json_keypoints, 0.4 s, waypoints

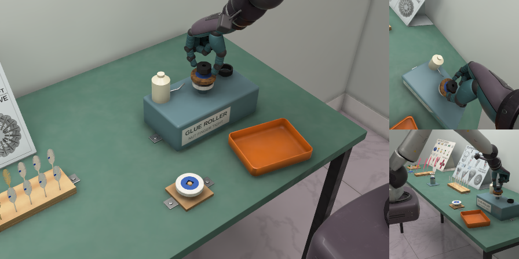R 612 61 146, -1 1 -100, 90 44 -1, 23, tips 15 21 125, 15 73 126, 6 43 74, -10 40 66, -21 39 60. Camera -166 581 791, 63 -41 -66, -51 -86 4
{"arm": {"points": [613.5, 60.4, 266.0, 593.1, 51.8, 146.2, 631.3, 70.8, 145.9], "thumb": [14.9, 20.5, 124.5], "index": [14.8, 73.3, 125.8], "middle": [6.2, 43.1, 73.6], "ring": [-10.1, 40.0, 66.4], "little": [-21.1, 38.9, 59.7]}}

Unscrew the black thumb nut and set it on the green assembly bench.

{"arm": {"points": [613.7, 61.2, 266.7, 591.3, 62.9, 146.9, 634.5, 60.2, 146.6], "thumb": [15.0, 21.1, 124.5], "index": [14.7, 73.1, 125.8], "middle": [6.3, 43.5, 73.1], "ring": [-10.2, 39.9, 66.3], "little": [-20.9, 38.9, 59.7]}}
